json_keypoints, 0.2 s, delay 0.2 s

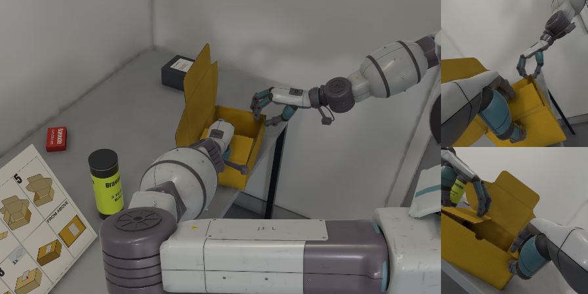R 619 -404 903, 52 10 -85, 83 17 53, 25, tips 22 38 152, 30 77 154, 5 89 154. L 650 -187 911, 14 -43 -89, -28 84 -46, 80, tips 22 -8 153, 29 -108 155, 6 -108 155. Base. Camera 205 752 1810, 33 -69 -65, -88 -47 4
{"right": {"points": [555.9, -415.2, 1004.9, 600.1, -407.5, 891.3, 637.4, -399.6, 915.4], "thumb": [21.6, 37.7, 152.0], "index": [29.9, 77.4, 153.9], "middle": [5.4, 89.0, 153.8]}, "left": {"points": [633.1, -135.3, 1017.5, 635.9, -145.4, 888.0, 664.3, -229.5, 933.6], "thumb": [21.7, -7.9, 153.3], "index": [29.5, -107.9, 154.8], "middle": [5.8, -108.4, 154.6]}, "base": [0.0, 0.0, 0.000]}

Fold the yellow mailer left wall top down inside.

{"right": {"points": [558.6, -416.7, 997.1, 601.0, -407.9, 883.1, 636.8, -400.6, 905.1], "thumb": [21.6, 38.1, 152.0], "index": [29.9, 77.8, 153.9], "middle": [5.8, 83.7, 154.4]}, "left": {"points": [646.9, -148.9, 1012.8, 647.4, -151.1, 885.2, 668.3, -229.6, 916.3], "thumb": [21.7, -12.3, 153.3], "index": [29.5, -100.9, 154.9], "middle": [5.9, -100.4, 154.7]}, "base": [-0.1, 0.1, 0.000]}
